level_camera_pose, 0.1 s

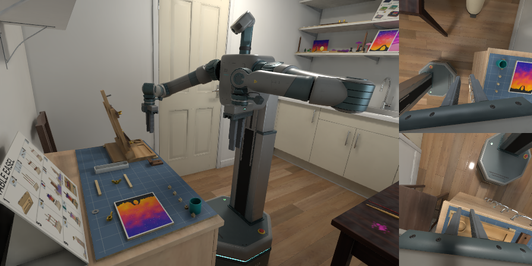R -292 429 1336, 0 100 0, 65 0 -76, 25. L 155 307 809, 0 100 0, -69 0 -72, 30. Base. Camera 1324, 2 31 95, 100 -5 0
R427607584500600500565500424025 L539577452500600500431500428030 B500500500

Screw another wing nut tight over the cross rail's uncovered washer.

R427607585500600500565500424025 L539576453500600500431500428030 B506509512
